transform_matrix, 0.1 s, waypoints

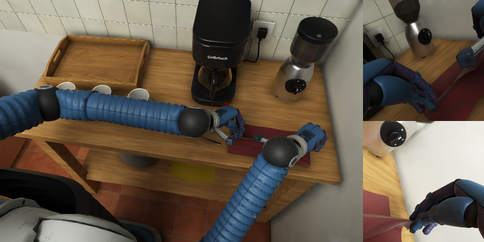R 475 -721 925, 18 -47 -86, 73 -53 44, 0, tips 13 35 144, 23 47 143, 6 44 142, -10 42 138. L 479 -486 923, -2 -44 -90, -91 37 -16, 0, tips 14 -35 144, 23 -46 143, 6 -48 144, -10 -42 138. Camera 29 -385 1667, 53 11 -84, 17 -99 -2
right matrix: 0.663 0.727 0.177 0.475 0.705 -0.529 -0.472 -0.721 -0.250 0.438 -0.864 0.925; gripper: 0.000; thumb: 0.013 0.035 0.144; index: 0.023 0.047 0.143; middle: 0.006 0.044 0.142; ring: -0.010 0.042 0.138
left matrix: -0.405 -0.914 -0.016 0.479 -0.819 0.370 -0.439 -0.486 0.407 -0.165 -0.898 0.923; gripper: 0.000; thumb: 0.014 -0.035 0.144; index: 0.023 -0.046 0.143; middle: 0.006 -0.048 0.144; ring: -0.010 -0.042 0.138

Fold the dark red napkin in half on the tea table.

right matrix: 0.584 0.811 0.036 0.504 0.757 -0.528 -0.385 -0.723 -0.294 0.253 -0.922 0.907; gripper: 0.001; thumb: 0.016 0.048 0.143; index: 0.021 0.037 0.139; middle: 0.006 0.041 0.140
left matrix: -0.319 -0.944 -0.089 0.505 -0.844 0.325 -0.428 -0.490 0.432 -0.061 -0.900 0.905; thumb: 0.016 -0.049 0.142; index: 0.020 -0.036 0.139; middle: 0.006 -0.041 0.140
